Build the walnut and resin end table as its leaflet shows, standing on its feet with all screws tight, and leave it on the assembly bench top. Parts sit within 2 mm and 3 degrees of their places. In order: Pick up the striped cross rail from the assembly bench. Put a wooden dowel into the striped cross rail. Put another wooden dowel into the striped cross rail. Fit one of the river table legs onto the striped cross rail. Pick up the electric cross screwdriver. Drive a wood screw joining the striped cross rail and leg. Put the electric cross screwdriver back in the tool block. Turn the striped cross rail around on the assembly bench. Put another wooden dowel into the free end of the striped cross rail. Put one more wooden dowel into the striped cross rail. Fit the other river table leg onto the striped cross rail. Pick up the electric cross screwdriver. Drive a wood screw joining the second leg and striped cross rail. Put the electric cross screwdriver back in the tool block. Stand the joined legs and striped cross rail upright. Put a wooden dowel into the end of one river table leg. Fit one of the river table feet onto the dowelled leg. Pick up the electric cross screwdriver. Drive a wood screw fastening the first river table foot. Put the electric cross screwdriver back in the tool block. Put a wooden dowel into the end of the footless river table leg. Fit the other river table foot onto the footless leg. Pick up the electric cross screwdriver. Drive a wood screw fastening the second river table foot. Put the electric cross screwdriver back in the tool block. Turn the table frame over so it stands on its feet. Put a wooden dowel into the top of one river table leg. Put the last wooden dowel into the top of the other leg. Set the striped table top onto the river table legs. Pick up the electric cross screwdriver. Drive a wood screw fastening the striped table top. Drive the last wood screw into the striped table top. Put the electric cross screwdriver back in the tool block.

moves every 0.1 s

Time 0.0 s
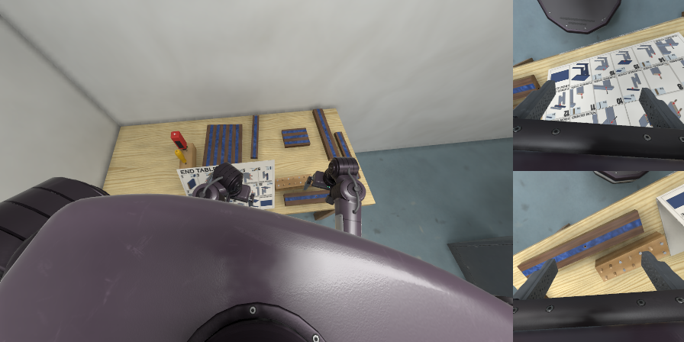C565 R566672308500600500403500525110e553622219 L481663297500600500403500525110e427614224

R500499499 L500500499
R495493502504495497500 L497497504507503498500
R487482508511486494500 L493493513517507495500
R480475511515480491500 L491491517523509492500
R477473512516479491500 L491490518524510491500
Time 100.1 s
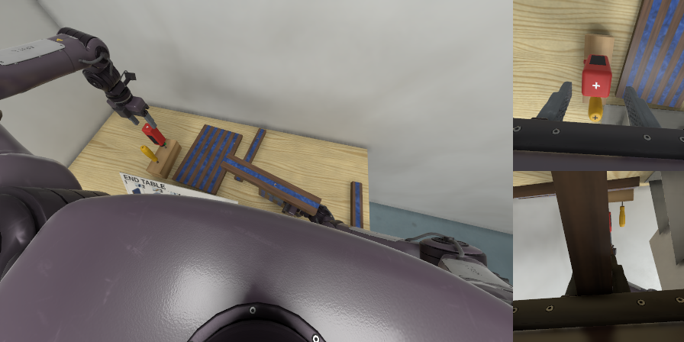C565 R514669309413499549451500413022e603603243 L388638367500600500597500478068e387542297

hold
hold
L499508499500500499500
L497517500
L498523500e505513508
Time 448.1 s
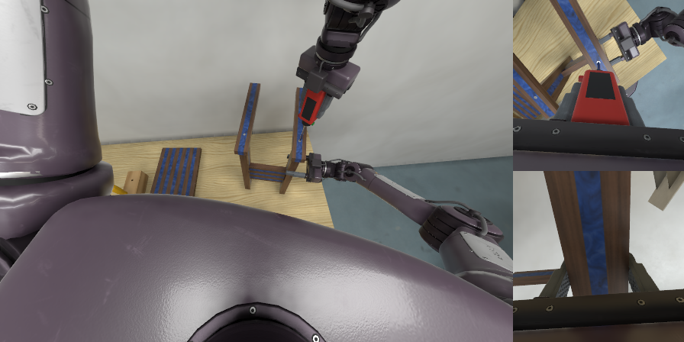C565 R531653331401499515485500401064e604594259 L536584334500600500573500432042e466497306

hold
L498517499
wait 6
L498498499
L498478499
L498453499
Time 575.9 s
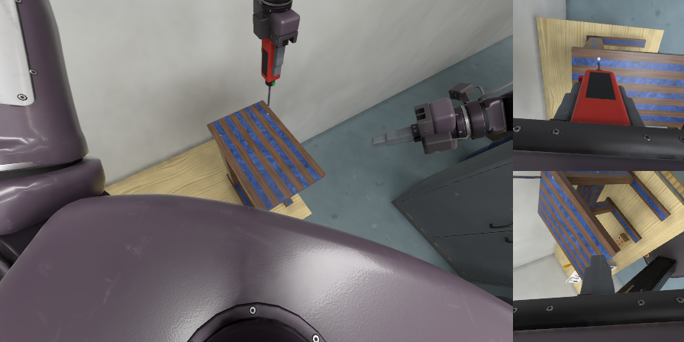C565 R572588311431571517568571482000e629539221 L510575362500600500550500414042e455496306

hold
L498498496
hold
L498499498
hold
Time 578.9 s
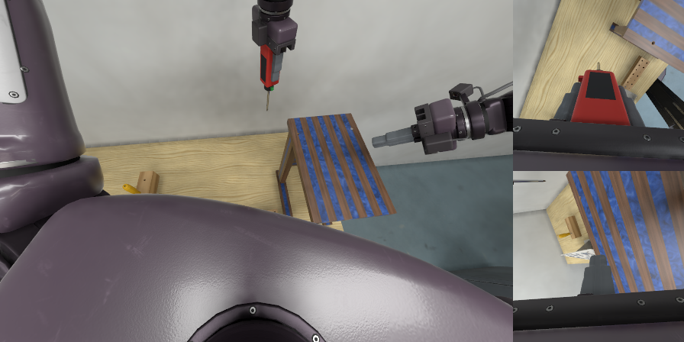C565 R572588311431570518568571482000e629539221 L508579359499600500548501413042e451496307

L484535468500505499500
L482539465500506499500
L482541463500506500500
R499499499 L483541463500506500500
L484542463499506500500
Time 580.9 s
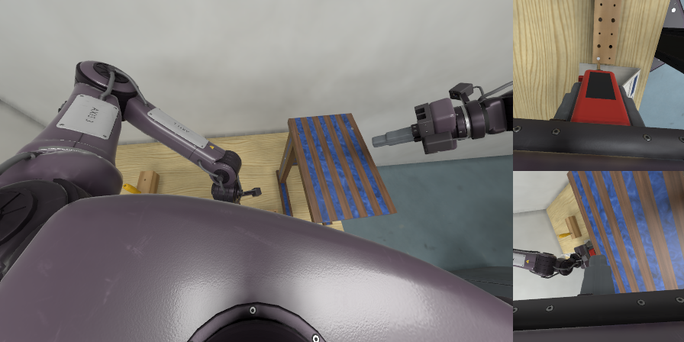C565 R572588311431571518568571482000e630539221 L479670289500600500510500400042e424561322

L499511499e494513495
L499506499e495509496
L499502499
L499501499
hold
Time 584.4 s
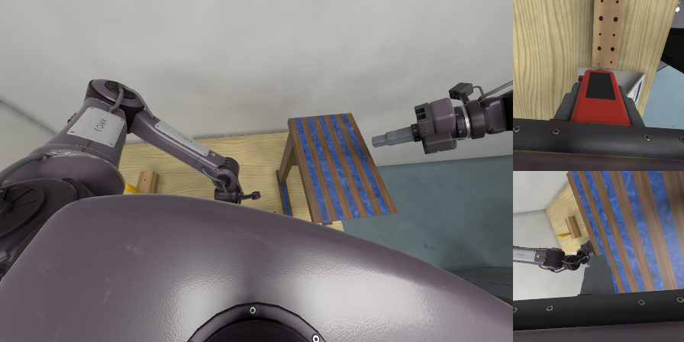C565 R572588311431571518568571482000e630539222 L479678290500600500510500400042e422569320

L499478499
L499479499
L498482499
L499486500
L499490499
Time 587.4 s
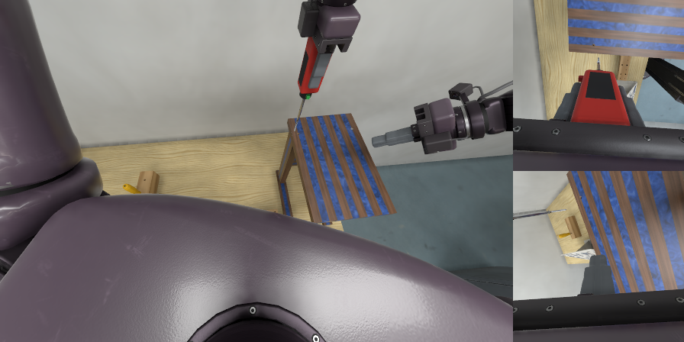C565 R572588311431571518568571482000e629539221 L530562337500600500510500400042e463488296

L509501510
L501512503
L496512499
L496507498
L498502498
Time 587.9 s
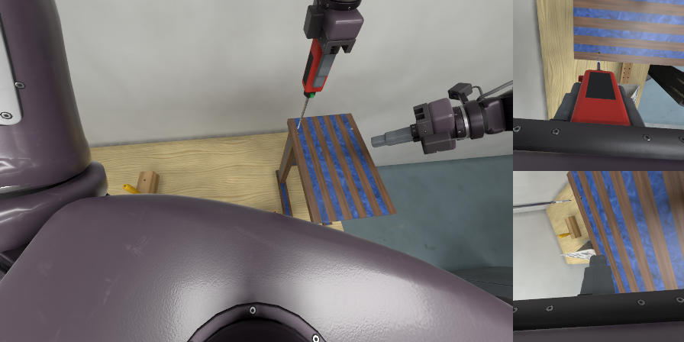C565 R571588311431571517568571482000e630539221 L533566340500600500510500400042e466490297

L499500498
hold
hold
hold
hold
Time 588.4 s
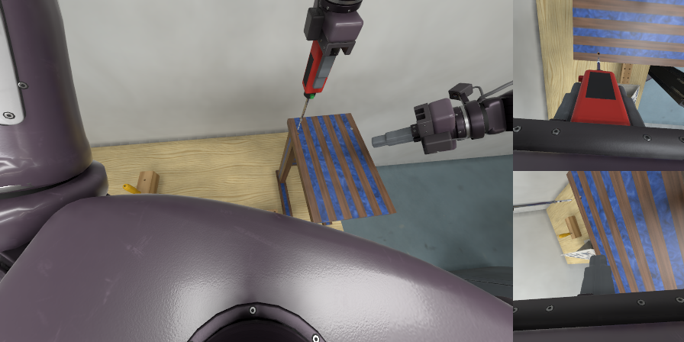C565 R572588311431571518568571482000e629539221 L533566340500600500510500400042e466491297

hold
hold
hold
hold
hold
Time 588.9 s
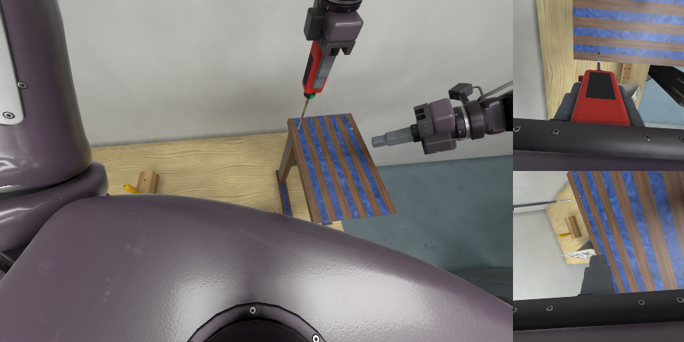C565 R572588311431571518568571482000e629539221 L533566340500600500510500400042e466491297

L498498498
hold
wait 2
L501503499
L504506499
L503507499
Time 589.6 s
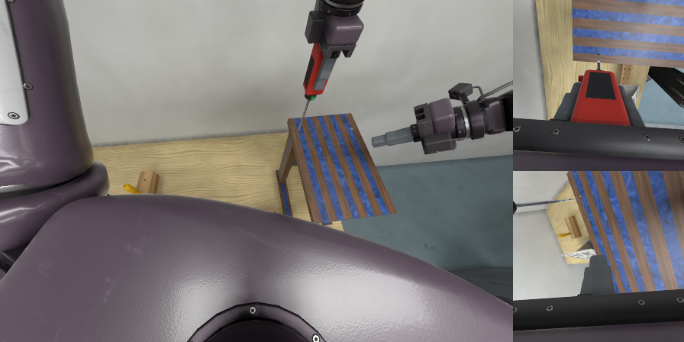C565 R572588311431571518568571482000e630539221 L535568340500600500510500400042e467491298

L500506499
L498505499
L498504498
L498504498
L498504498
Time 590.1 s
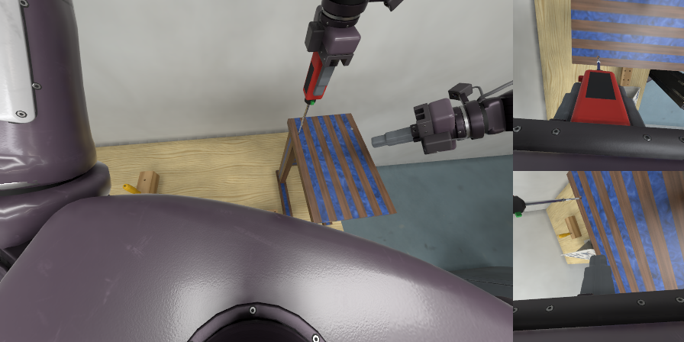C565 R572588311431571518568571482000e629539221 L535571340500600500510500401042e467493299

L498504499
L498503499
hold
hold
hold
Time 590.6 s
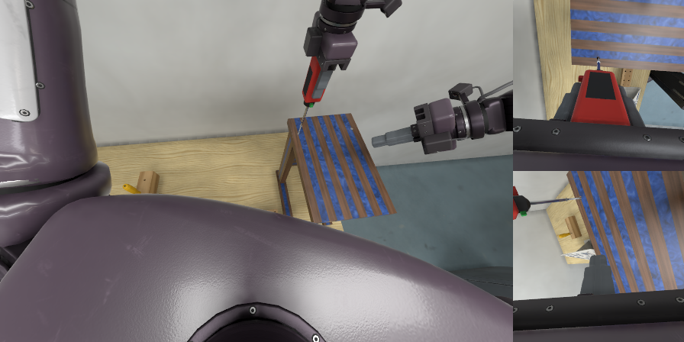C565 R572588311431571518568571482000e629539221 L535573340500600500510500400042e467493300

hold
hold
hold
hold
L498500499
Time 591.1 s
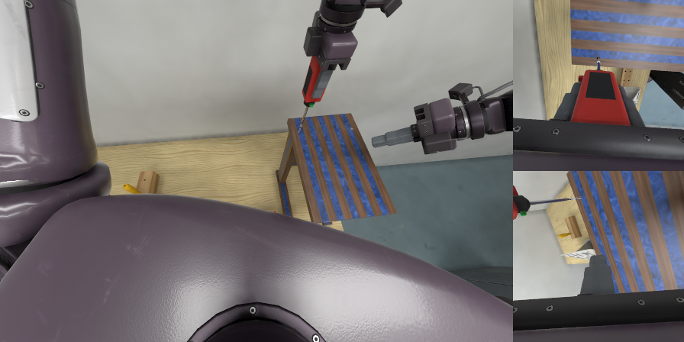C565 R572588311431571518568571482000e629539221 L535573340500600500510500400042e467493300

L497503499
L497505499
L498505499
L498505498
L498505498
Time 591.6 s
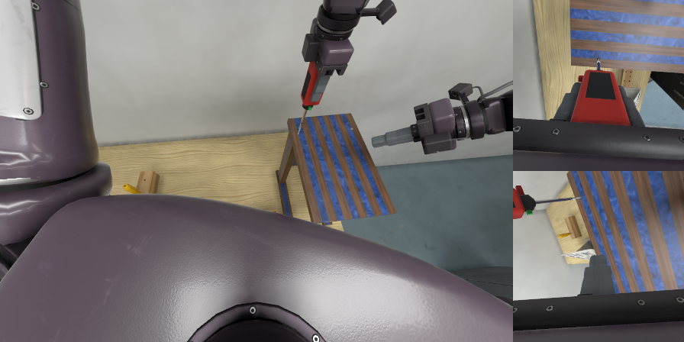C565 R572588311431571518568571482000e629539221 L535576340500600500510500401042e466495302

L498505498
L498505499
L498505499
L498506499
L498509498
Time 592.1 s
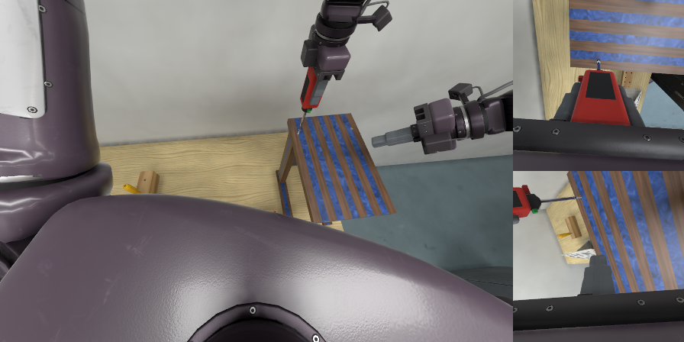C565 R572588311431571518568571483000e629539222 L535579340500600501510501401042e466496303

L498512498
L498514499
L498516500
L497517500
L497517499
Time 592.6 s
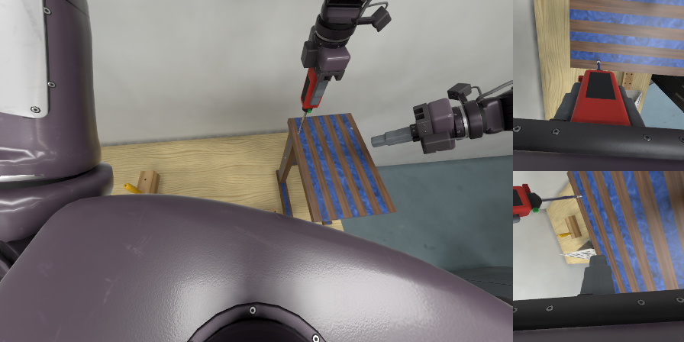C565 R572588312431571518568571483000e630539223 L535579341501600501511501401042e467496305

L498517499
L498517499
L498517499
L498517499
hold
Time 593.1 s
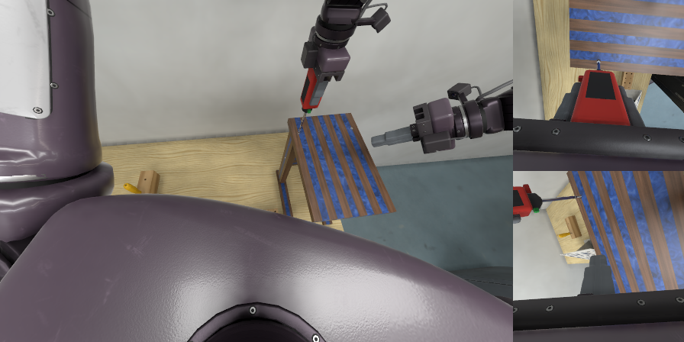C565 R572588312431571518568571483000e630539223 L535579341500600501511501401042e467497305

hold
L498517499
hold
hold
hold
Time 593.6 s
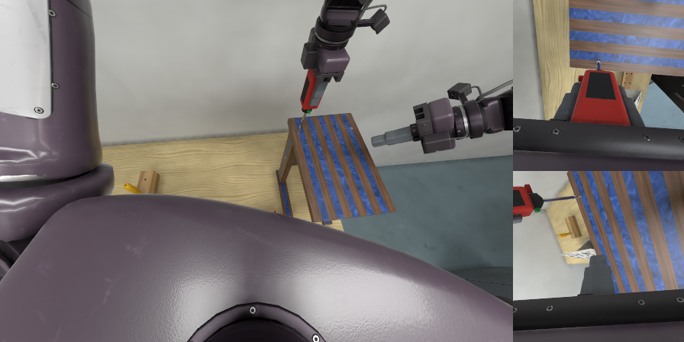C565 R572588312431571518568571483000e630539223 L535580341500600501511501401042e467497305

L498516499
L498517499
hold
hold
L498517499
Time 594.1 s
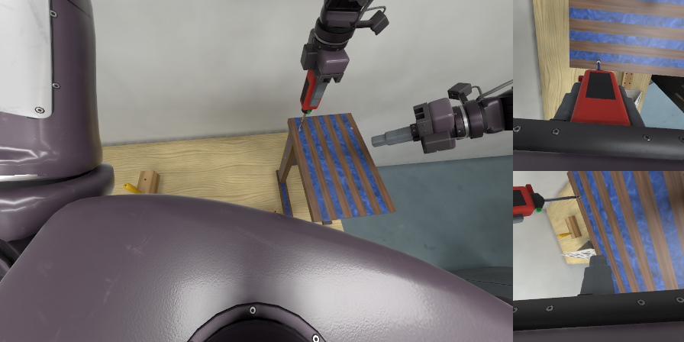C565 R572588312431571518568571483000e630539223 L535580341500600501511501401042e467497305

hold
hold
L498517499
hold
L498517499
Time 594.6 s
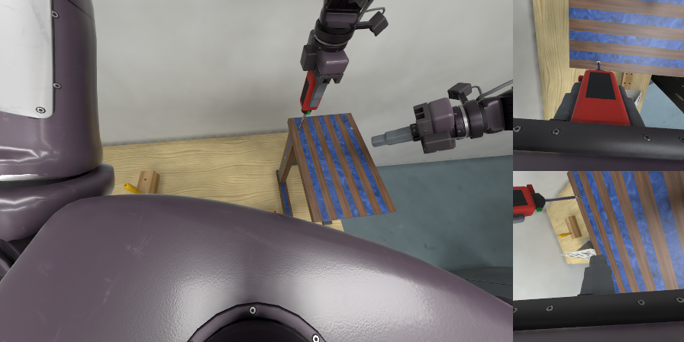C565 R572588312431571518568571483000e630539223 L535581341500600501512501401042e467497306

hold
L498517499
hold
L498517499
L498517499
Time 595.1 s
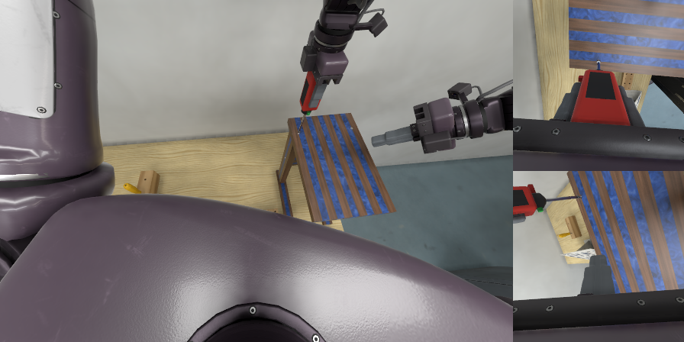C565 R572588312431571518568571483000e630539223 L535581342500600501512501401042e467497306

L498517499
L498517499
L498517499
L498517499
L498517499
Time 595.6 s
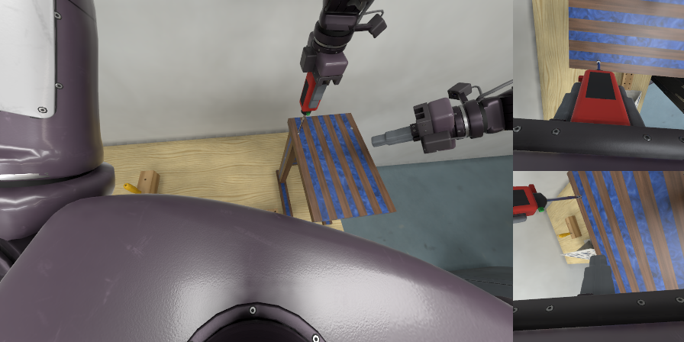C565 R572588312431571518568571483000e630539223 L535582342500600501512501401042e467498306

L498517499
L498518499
hold
hold
hold
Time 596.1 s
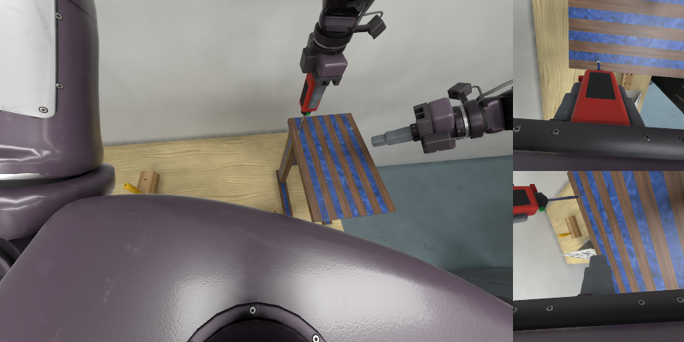C565 R572588312431571518568571483000e630539224 L536582342500600501512501401042e467498306

hold
hold
hold
hold
L498517499
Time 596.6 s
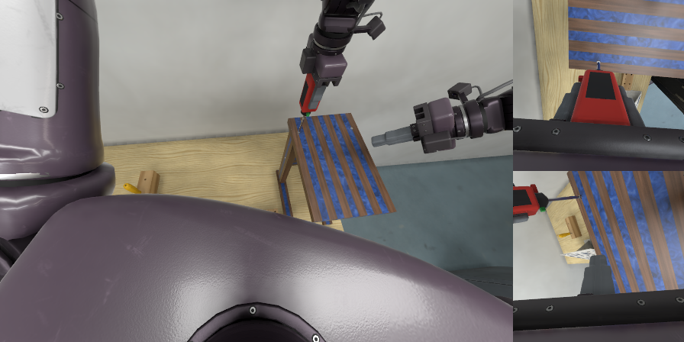C565 R572588312431571518568571483000e630539223 L535582341500600501512501401042e467498306

hold
L498517499
L498517499
L498517499
L498517499
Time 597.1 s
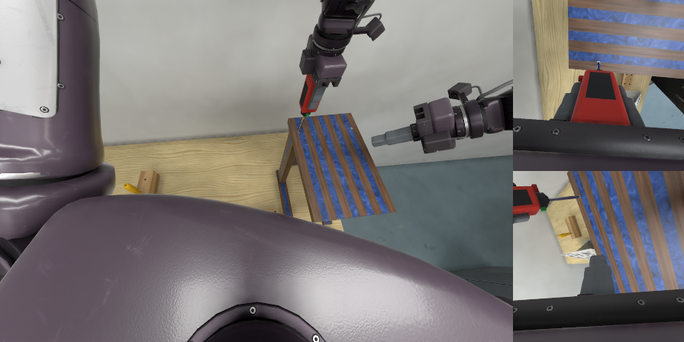C565 R572588312431571518568571483000e630539223 L535583342500600501512501401042e467498307

L498518499
hold
hold
hold
hold
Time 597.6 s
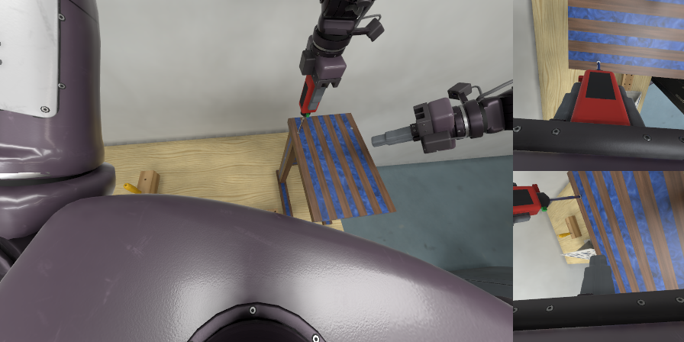C565 R572588312431571518568571483000e630539224 L535583342500600501512501401042e467498307

L498517499
hold
L498517499
L498517499
L498517499
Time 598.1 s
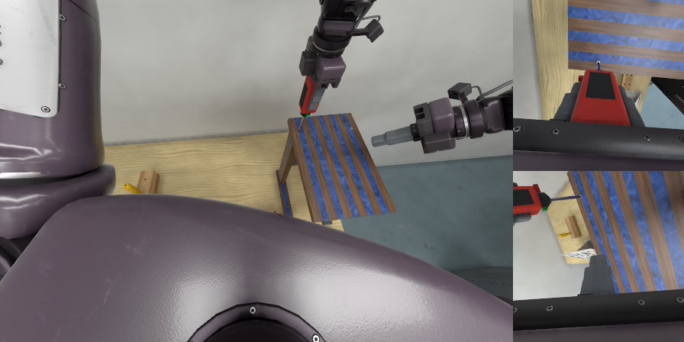C565 R572588312431571518568571483000e630539223 L535584342500600501512501401042e467499307

L498517499
L498517499
hold
hold
L498517499
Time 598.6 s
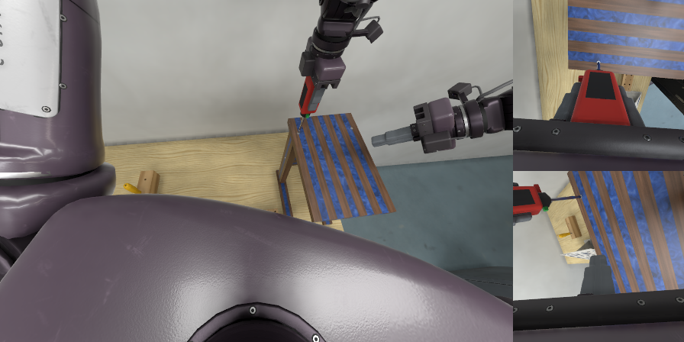C565 R572588312431571518568571483000e630539223 L535584342500600501513501401042e467499307

hold
L498517499
L498517499
hold
L498518499
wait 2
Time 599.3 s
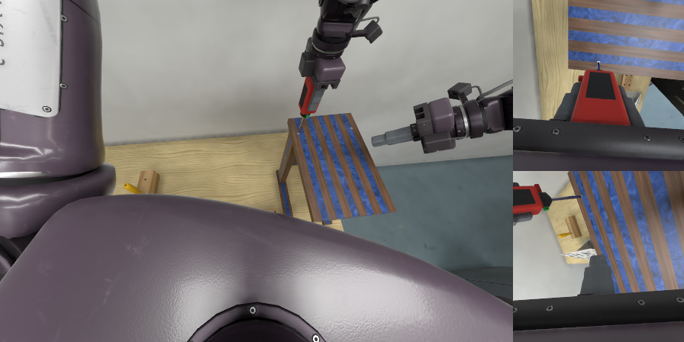C565 R572588312431571518568571483000e630539224 L535584342500600501513501401042e467499307

L497498499
L492482499
L471484501499495500500
L450499500500488499500
L439514500500486498500
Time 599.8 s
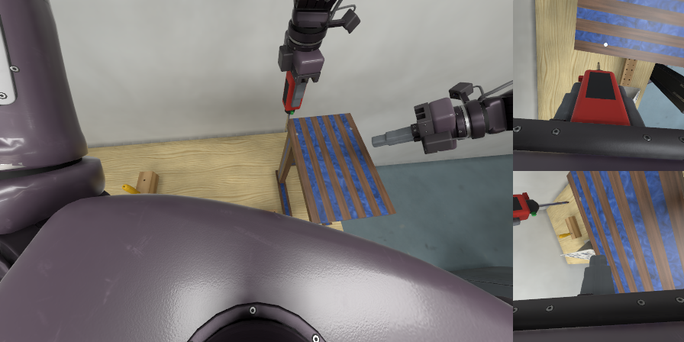C565 R571588311431570518568571482000e628539221 L520582341501600500522500402042e453496306

L437522502500486499500
L440526504499486499500
L444526505499486499500e456513503
L445526505500486500500e455517501
L445525503500487500500e453525502
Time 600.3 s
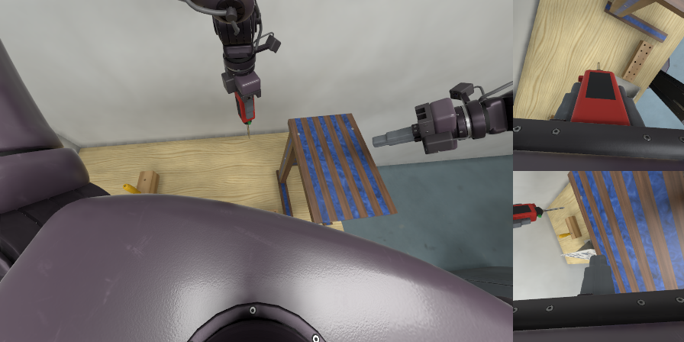C565 R572588311431571518568571482000e630539221 L489597344503600500547499412042e426503309

L444527501500486499500e454526498
L443529501500486499500e456529494
L443530502500486500500e459532492
L444531502499487500500e464529489
L445531501499487500500e465532486
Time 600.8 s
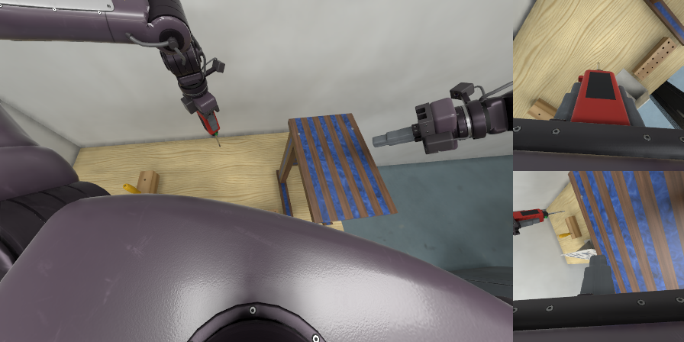C565 R572587311431571518568571482000e630539221 L459614346504600500568497427042e401519305

L446531499500486500500e466533482
L446531497500486501500e468535479
L446530496500487500500e473534477
L445529497500487500500e477530475
L444527498500487500500e481528475
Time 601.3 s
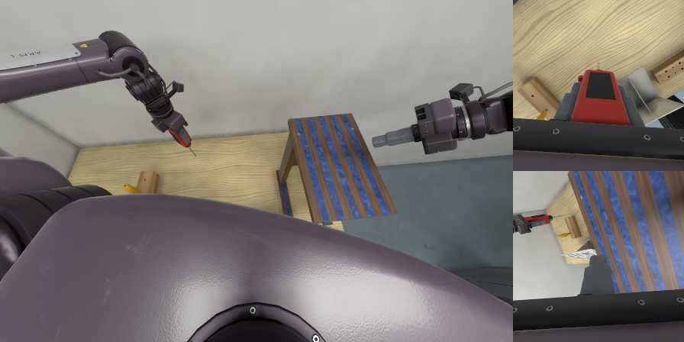C565 R572588311431571518568571482000e630539221 L429631345504600500585497447042e383538291

L443525496500487501500e484524475
L442523494500486501500e487518476
L443522494500485501500
L443521493500485501500
L443519491500486501500
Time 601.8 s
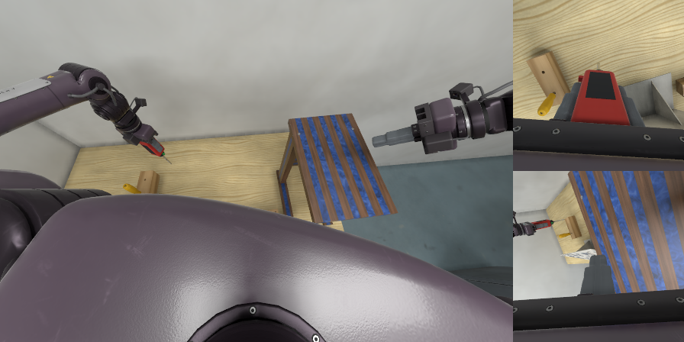C565 R572588311432571518568571482000e631539221 L397645342503600500596497472042e376548277

L443518491500487501500
L442517491500486501500
L441516490500486502500
L441516490500487502500
L443517491500487501500
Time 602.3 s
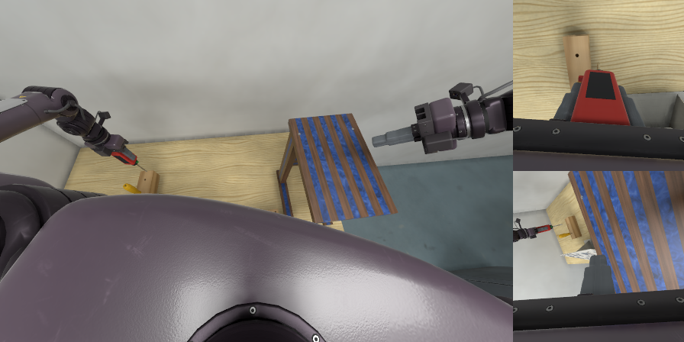C565 R572588311432571518569571482000e631539222 L364655338501600500600499498042e375550273

L453523493500489501500
L466529495500492501500e510505526
L483527496500496501500e509509521
L496520497
L502512498
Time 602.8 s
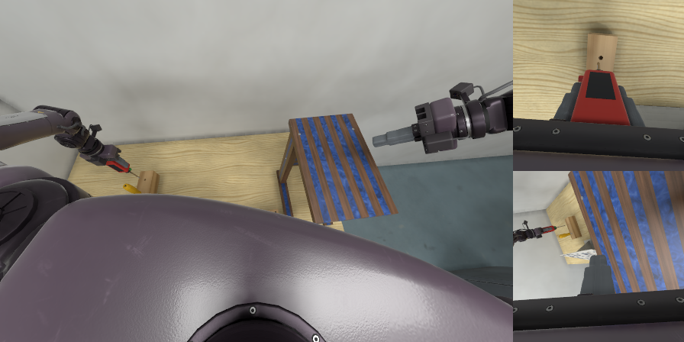C565 R572588311432571518569571482000e631539221 L351669336501600500600500508042e379552282

L503506498
L502502498
hold
L500499499
hold
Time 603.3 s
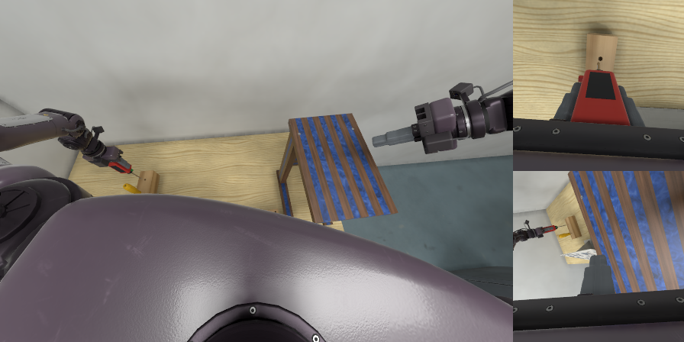C565 R572588311432571518569571482000e631539222 L351671336500600500600500508042e379553284

hold
hold
hold
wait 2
L503497499
L504497499
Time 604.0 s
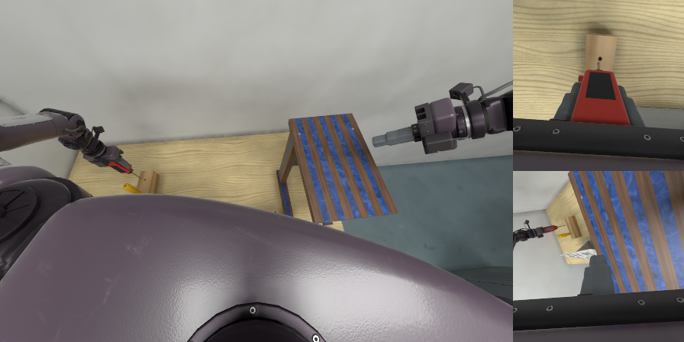C565 R572588311432571518569571482000e631539221 L352671336500600500600500508042e379553284

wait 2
L501498498
hold
L501498499
L502499501
L503501502
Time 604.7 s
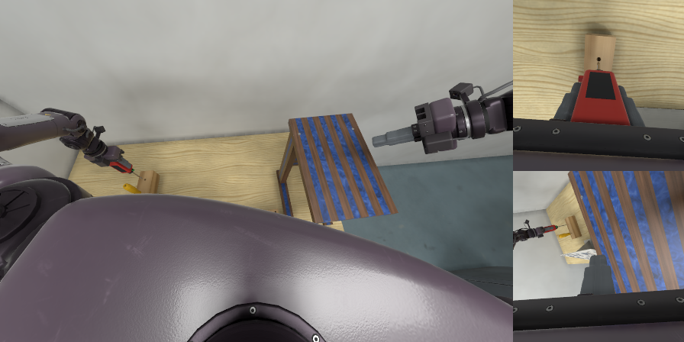C565 R572588311432571518569571482000e631539222 L352671336501600500600499508042e379553284

L502504501
L501506499
L501506498
L501505498
L501505499500500501500
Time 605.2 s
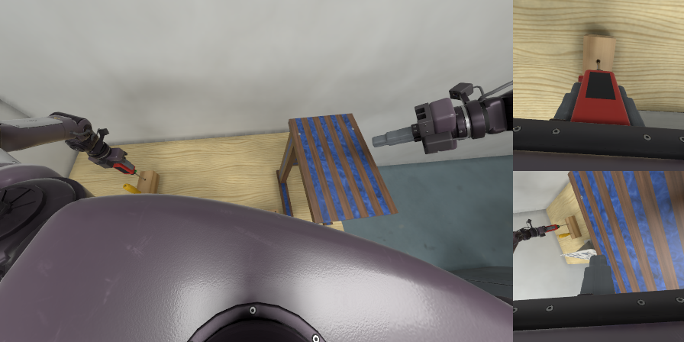C565 R572588311432571518569571482000e631539221 L352676336500600500600500508042e381555286

L500505499
L500505499
L501504498
hold
hold
hold
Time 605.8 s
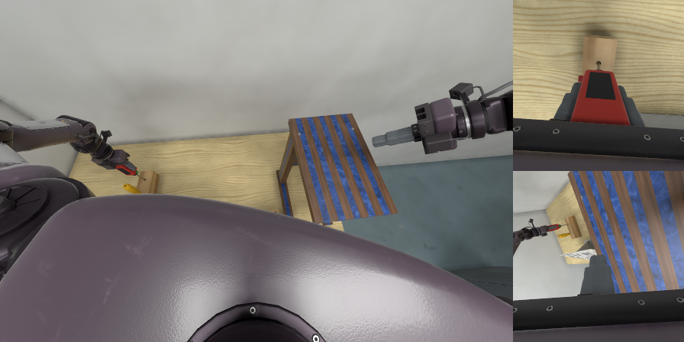C565 R572588311432571517569571482000e631539221 L352678337500600500600500508042e382557288

L501504498
L501511498
L501516498
L501517499
L500516498
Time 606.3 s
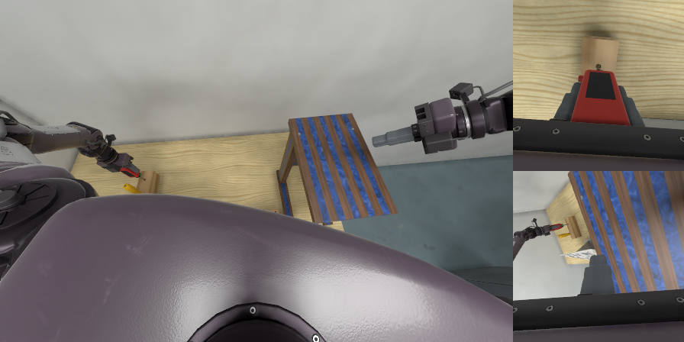C565 R572588311432571518569571482000e631539221 L352686337500600500600500508042e385562291

L501513498
L501509498
L501506498
L501502498
L501499498
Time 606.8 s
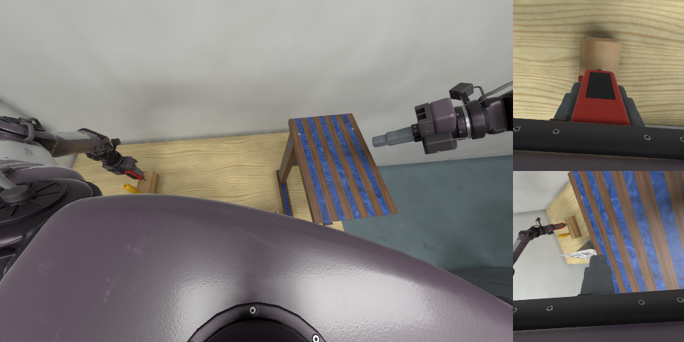C565 R572588311432571518569571482000e631539221 L352692337500600500600500508042e387567293

hold
hold
L501499498500500500520
hold
hold
hold
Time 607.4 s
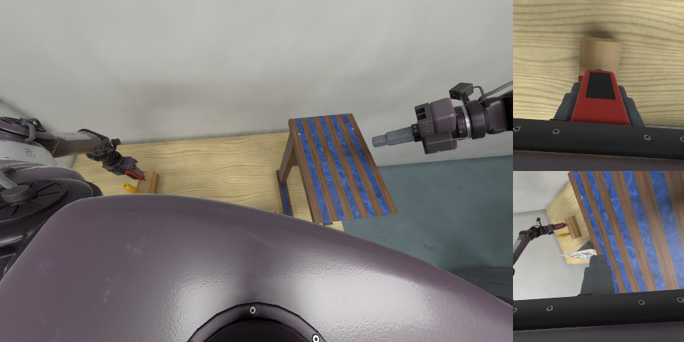C565 R572588311432571518569571482000e631539221 L352692337500600500600500508042e387567293

hold
hold
hold
hold
hold
hold
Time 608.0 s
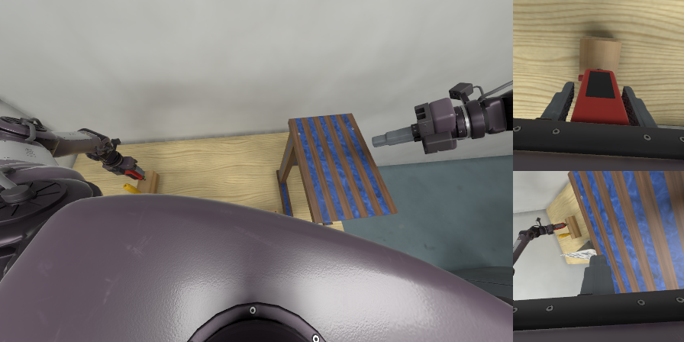C565 R572588311432571518569571482000e631539222 L352692337500600500600500508062e387567293

L500485499
L500470499
L500459499
L501454499
L501452499
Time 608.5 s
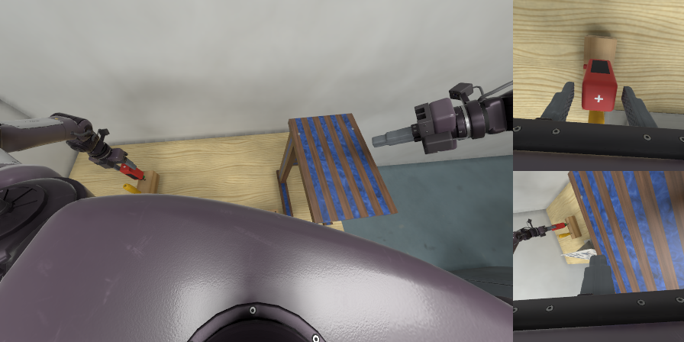C565 R572588311431571517568571482000e631539222 L352673337500600500600500508062e381555286

L501453498500500500528
L501458498
L500463499
L500470500
L501478499
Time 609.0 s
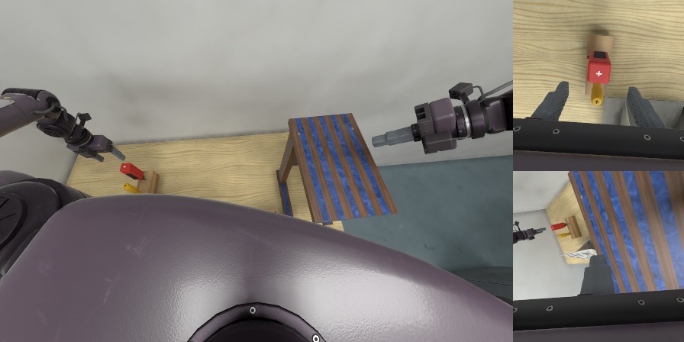C565 R572588311432571517569571482000e631539222 L352653337499600501600500508083e375550275

L501488499
hold
hold
L500499499
hold
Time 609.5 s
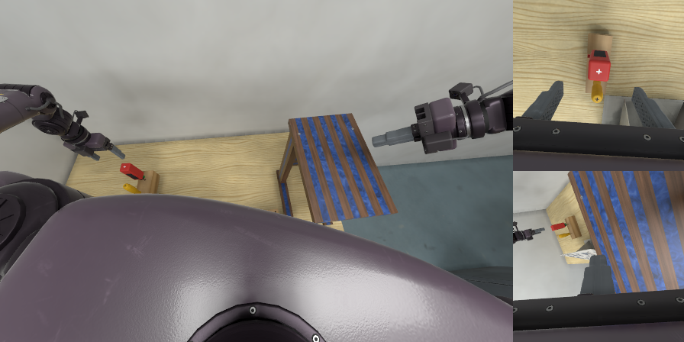C565 R572588311432571517569571482000e631539222 L352652337500600500600500508090e375549274

hold
hold
R508499499500500500540
R516498500500500500540
R521496501500500500540
R523495501500500500540
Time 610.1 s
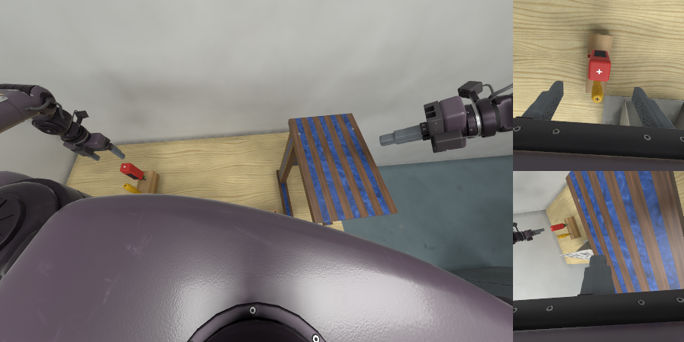C565 R578587312432571518569571482000e631538222 L352652337500600500600500508090e375549274

R522496500500500500540
R518497500500500500540
R514498499500500500540
R511498499500500500540
R506498499500500500535
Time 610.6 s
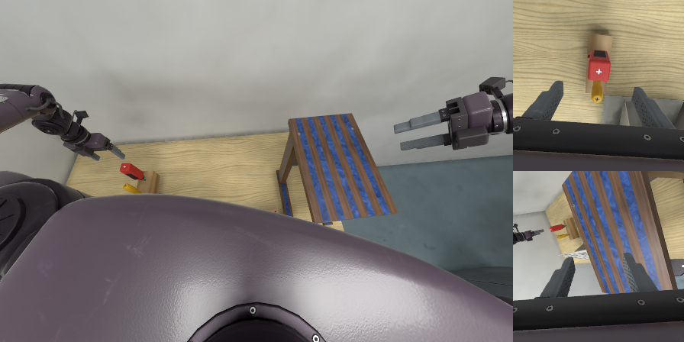C565 R587585313431571518568571482069e630538223 L352652337500600500600500508090e375549274

hold
hold
hold
R501500498
hold
